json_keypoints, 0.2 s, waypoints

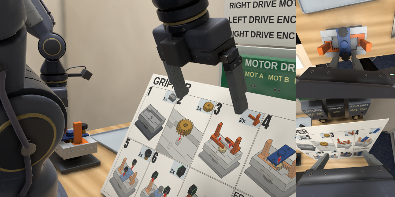R 352 -240 272, 43 0 -91, -1 -100 0, 110. L 303 241 100, 1 0 -100, -26 -97 -1, 39. Base. Camera -29 -571 379, 61 76 -22, 79 -62 1
{"right": {"points": [300.5, -240.4, 380.4, 351.9, -175.4, 272.0, 351.1, -305.4, 271.6]}, "left": {"points": [302.2, 240.5, 220.1, 295.4, 212.6, 100.0, 310.5, 269.2, 100.3]}, "base": [0.0, 0.0, 0.000]}

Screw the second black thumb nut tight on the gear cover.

{"left": {"points": [301.5, 240.8, 220.6, 295.6, 215.9, 100.5, 309.2, 266.6, 100.8]}, "base": [0.1, 0.0, 0.000]}
